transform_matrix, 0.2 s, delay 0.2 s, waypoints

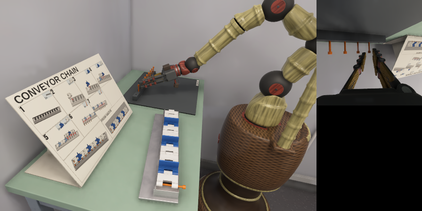R 656 66 86, 84 40 -38, -43 90 0, 22. Camera 310 915 485, 24 -83 -51, -95 -32 6
matrix: -0.339 -0.429 0.837 0.656 -0.161 0.903 0.397 0.066 -0.927 0.000 -0.376 0.086; gripper: 0.022

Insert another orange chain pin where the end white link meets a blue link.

matrix: -0.341 -0.442 0.830 0.666 -0.165 0.897 0.410 0.072 -0.926 0.003 -0.378 0.080; gripper: 0.000
